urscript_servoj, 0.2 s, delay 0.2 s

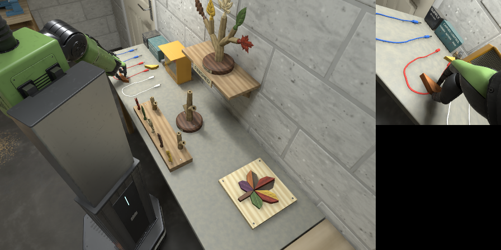R joints 14 38 52 -81 88, 351 -596 26, -17 5 -98, -28 -96 0, 11, tips 15 29 124, 15 65 125, 7 45 63, -10 42 56. Torso joints 883. Base. Camera -615 226 986, 33 -55 -77, -86 -51 0
servoj([0.2378, 0.6632, 0.9095, -1.4056, 1.5435])
rq_move(227)
set_thumb([0.015, 0.029, 0.124])
set_index([0.015, 0.065, 0.125])
set_middle([0.007, 0.045, 0.063])
set_ring([-0.010, 0.042, 0.056])
set_torso([0.883])
set_base([0.000, 0.000, 0.0000])

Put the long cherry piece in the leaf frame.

servoj([0.2407, 0.6591, 0.8961, -1.3931, 1.5441])
rq_move(255)
set_thumb([0.016, 0.040, 0.121])
set_index([0.017, 0.054, 0.122])
set_torso([0.909])
